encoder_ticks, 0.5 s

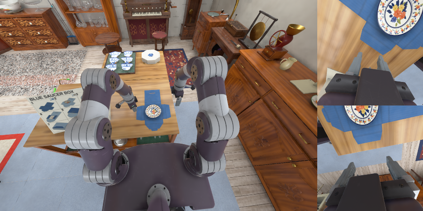R joints -2 26 24 89 0 41 -88, 477 -172 171, 0 0 -100, 100 0 0, 94. L joints -4 28 34 90 2 22 -64, 474 154 96, 11 -2 -99, -91 -40 -9, 47. Torso joints 754. Base. Camera 14 -5 798, 55 -4 -83, -8 -100 0
2021,2341,2319,3066,2049,2515,1050,94,1998,2365,2437,3070,2073,2296,1321,47,754,0,0,2048

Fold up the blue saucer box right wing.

2021,2336,2330,3058,2049,2516,1050,94,2029,2417,2383,3027,2050,2408,1053,47,755,0,0,2048
